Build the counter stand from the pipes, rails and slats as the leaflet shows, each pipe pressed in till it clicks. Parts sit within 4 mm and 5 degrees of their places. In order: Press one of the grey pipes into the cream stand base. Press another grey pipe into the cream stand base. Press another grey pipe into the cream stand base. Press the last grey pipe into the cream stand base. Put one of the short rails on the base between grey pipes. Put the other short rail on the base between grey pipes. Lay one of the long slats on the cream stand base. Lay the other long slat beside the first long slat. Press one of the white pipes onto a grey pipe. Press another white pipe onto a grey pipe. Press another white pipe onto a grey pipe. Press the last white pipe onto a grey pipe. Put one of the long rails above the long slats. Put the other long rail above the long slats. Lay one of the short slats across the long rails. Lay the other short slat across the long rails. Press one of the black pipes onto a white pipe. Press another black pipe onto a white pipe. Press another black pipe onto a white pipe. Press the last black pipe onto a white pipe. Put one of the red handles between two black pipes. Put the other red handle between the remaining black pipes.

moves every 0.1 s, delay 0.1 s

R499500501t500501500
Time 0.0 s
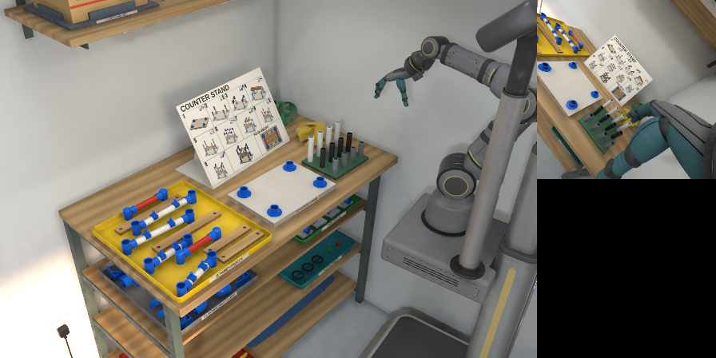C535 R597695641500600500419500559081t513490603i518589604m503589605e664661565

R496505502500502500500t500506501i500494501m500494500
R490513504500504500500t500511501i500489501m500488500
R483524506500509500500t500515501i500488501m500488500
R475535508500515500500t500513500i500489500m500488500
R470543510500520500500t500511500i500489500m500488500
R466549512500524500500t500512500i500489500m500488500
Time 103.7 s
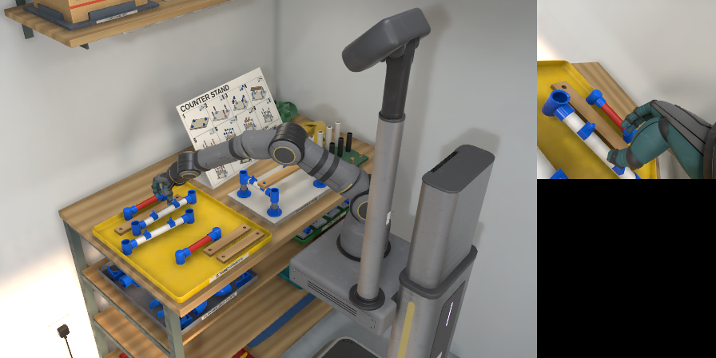C535 R420757593490599510427486567039t512513605i518565606m503565606e514684550

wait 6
R501499501
hold
hold
R502505501t500504499i500497499m500498499
R504512501t501510499i500493499m500496499
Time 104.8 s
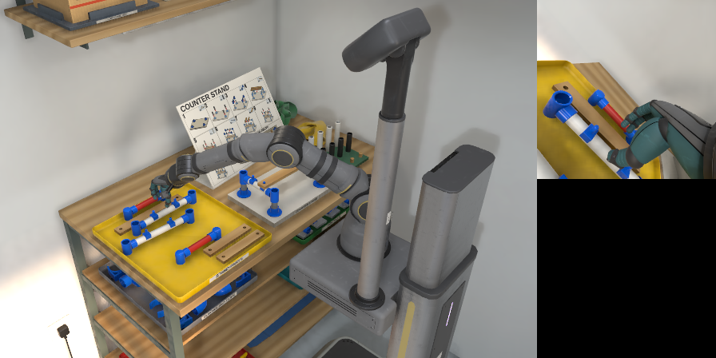C535 R420758593489599510427486567038t512514605i518564606m503565605e514684550

R505521501t500504500i500497500m500498500
R505525500t501509498i500494499m500497499
R504525501t500497500i500502500m500500501
R503521501
Rm500501500
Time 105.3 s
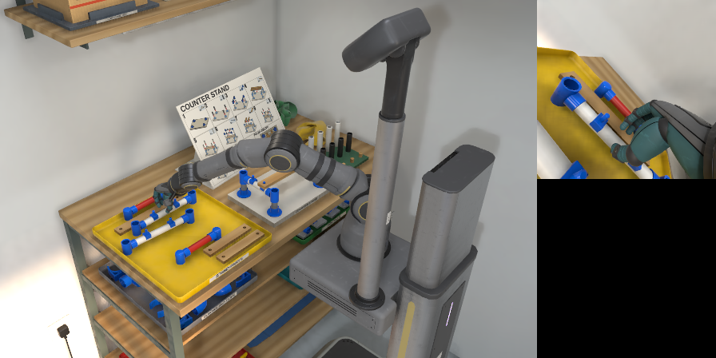C535 R421766593490599510427486567029t513519604i518560605m503562606e512687548

R501507501
hold
hold
hold
R501501501t500502500i500498500m500498500
R501502501t500504500i500496500m500496500
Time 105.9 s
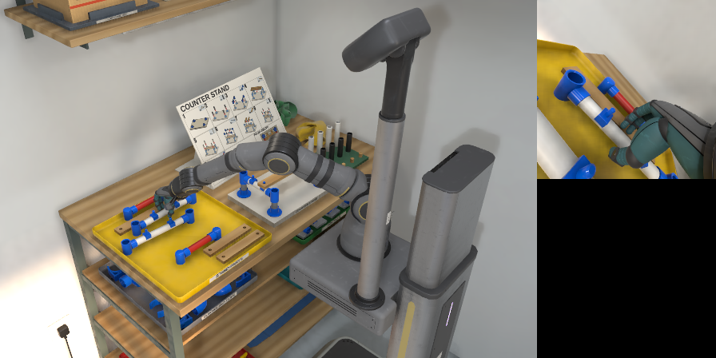C535 R421768593490599510427486567032t513517604i518561605m503562605e511688548

hold
Rt500504500i500496500m500496500
Ri500496500m500496500
Rt500503500i500496500m500496500
Ri500496500m500496500
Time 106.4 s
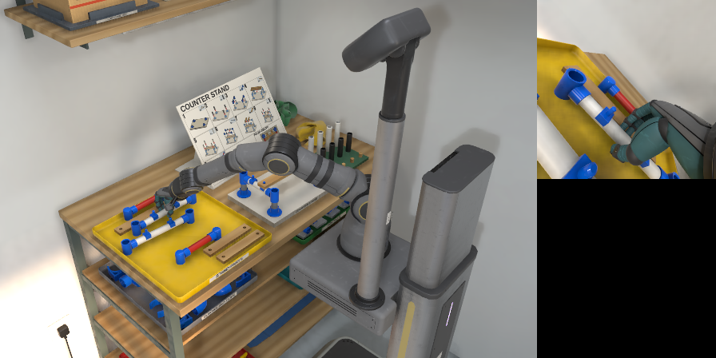C535 R421769593490599510427486567022t513522604i518556605m503556605e511688548

Rt500503500i500496500m500496500
Rt500503500i500496500m500496500
Rt500498500i500501500m500498500
Rt500505499i500497499
Rt501511497i500493498m500498499
R500498501t501517495i499490497m500496498
R501491501t501515496
